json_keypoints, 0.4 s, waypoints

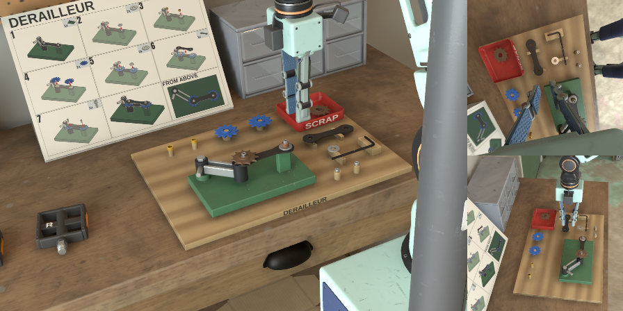R 501 -22 993, 1 -1 -100, -100 0 -1, 25. Base. Camera -425 452 1555, 79 -29 -53, -40 -91 -9
{"arm": {"points": [499.0, -20.8, 1112.8, 523.4, -21.5, 993.1, 477.9, -21.6, 992.5]}, "base": [0.0, 0.0, 0.000]}

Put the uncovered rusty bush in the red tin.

{"arm": {"points": [439.0, 37.5, 1118.2, 462.3, 37.2, 998.3, 415.8, 37.1, 998.2]}, "base": [0.0, -0.1, 0.000]}
